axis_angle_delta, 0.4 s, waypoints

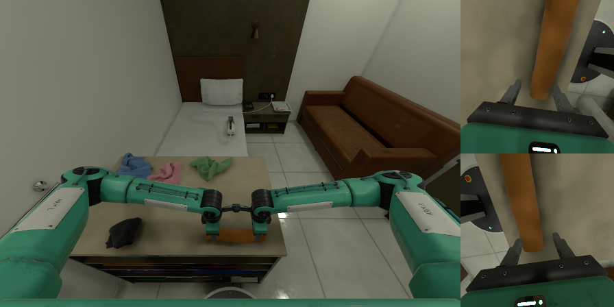R 407 -108 846, 0 0 -100, 100 0 0, 66. L 408 63 846, 0 0 -100, -100 0 0, 66. Base. Head 0 42. Camera 140 0 1520, 74 0 -67, 0 -100 0

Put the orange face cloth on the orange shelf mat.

right position: -1.6 -0.1 2.2; rotation: -0.47 0.77 -0.43 0.1
left position: -1.6 0.1 2.2; rotation: 0.68 0.73 0.01 0.2
base: 0.0 0.0 0.0
